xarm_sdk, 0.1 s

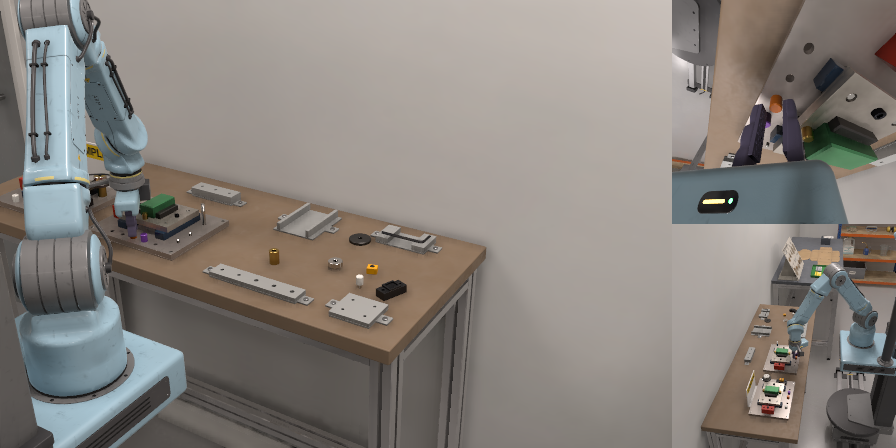R 443 243 38, 0 0 -100, 77 64 0, 20. Base. Camera -611 -850 743, 78 45 -43, 50 -87 0
arm.set_servo_cartesian([443.1, 243.0, 38.2, -179.9, -0.1, 130.1])
arm.set_gripper_position(240)
base.move(0.0, 0.0, 0.0)

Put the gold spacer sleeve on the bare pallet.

arm.set_servo_cartesian([443.1, 243.0, 52.2, -180.0, -0.1, 130.1])
